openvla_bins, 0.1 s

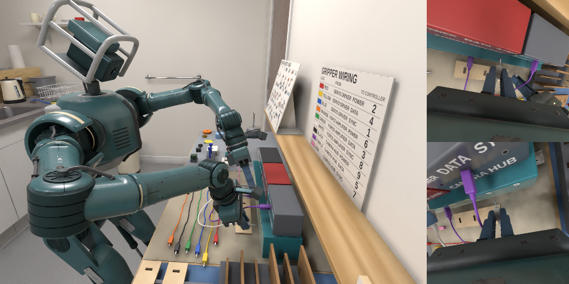R 88 226 676, 43 73 53, -9 62 -78, 11. L 118 132 747, 33 94 -2, -9 2 -100, 11. Base. Camera 506, -1 -93 -36

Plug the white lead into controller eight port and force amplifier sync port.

130 128 128 128 128 128 0 130 128 128 128 128 128 0 128 128 128
